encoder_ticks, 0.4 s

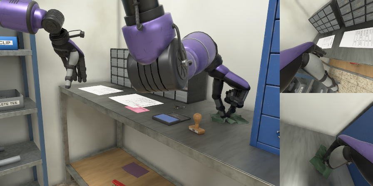R joints 10 14 19 87 -21 -81 59, 634 -793 905, 0 1 -100, 18 -98 -1, 0, tips 27 72 215, 29 95 217, 12 79 110, -18 75 98, -39 74 89. L joints 62 14 -91 88 25 -75 85, 764 -24 1009, 0 0 -100, -100 0 0, 168, tips 26 19 216, 37 -182 218, 7 -183 219, -22 -184 213, -49 -181 180. Torso joints 793. Camera -349 -502 1207, 97 11 -22, 11 -99 1
2158,2210,2269,3036,1810,1126,2724,0,27,72,215,29,95,217,12,79,110,-18,75,98,-39,74,89,2758,2202,1008,3046,2335,1195,3011,168,26,19,216,37,-182,218,7,-183,219,-22,-184,213,-49,-181,180,793

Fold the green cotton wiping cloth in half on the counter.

2160,2210,2272,3036,1816,1121,2719,0,29,87,210,32,80,212,11,78,110,-18,76,97,-38,73,90,2758,2202,1008,3046,2335,1195,3011,168,26,19,216,37,-182,218,7,-183,219,-22,-184,213,-49,-181,180,793
